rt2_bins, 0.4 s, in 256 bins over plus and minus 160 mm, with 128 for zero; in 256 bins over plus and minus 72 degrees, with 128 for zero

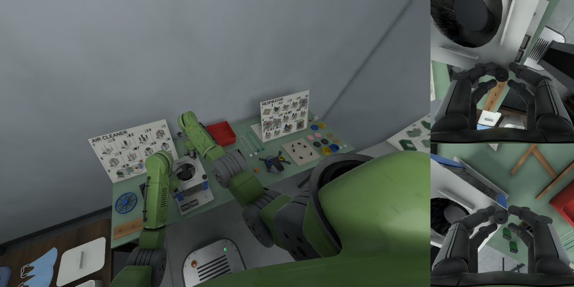R 605 -87 174, 0 0 -100, 66 -75 0, 20, tips 19 -18 146, 18 18 146, -18 18 146, -18 -17 147. L 433 63 174, 1 0 -100, -94 -35 -1, 20, tips 19 18 147, 18 -18 147, -18 -18 147, -18 18 147. Base. Head -21 52. Camera 105 -27 888, 58 -22 -79, -35 -94 0

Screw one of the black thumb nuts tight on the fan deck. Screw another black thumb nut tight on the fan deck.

0 128 128 128 128 128 125 224 128 131 128 128 125 128 128 125 128 128 131 128 128 128 128 128 128 125 228 128 124 128 128 131 128 128 131 128 128 125 128 128 128 128 128 128
